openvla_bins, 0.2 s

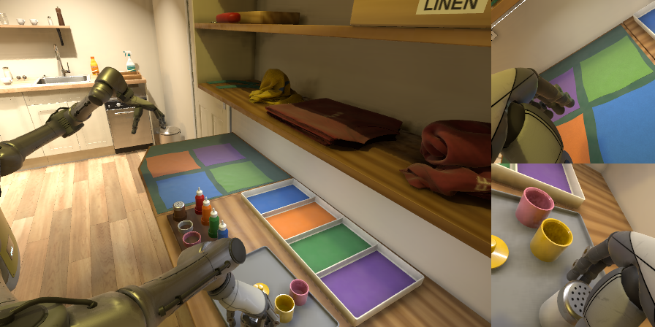R 10 391 663, -2 89 46, 99 7 -9, 67, tips 12 9 134, 26 93 136, 7 93 135, -11 44 71. L -405 -146 1127, -2 89 46, -78 27 -56, 104, tips 9 10 133, 25 -112 135, 7 -113 135, -11 -113 131. Base. Camera 699, 2 -89 -46

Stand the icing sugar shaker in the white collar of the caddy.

128 127 128 128 128 128 164 128 129 128 128 128 128 128 127 128 128 128 128 128 128 128 128 128 128 255 128 128 128 128 128 128 128 128 128 128 128 128 128 128 128
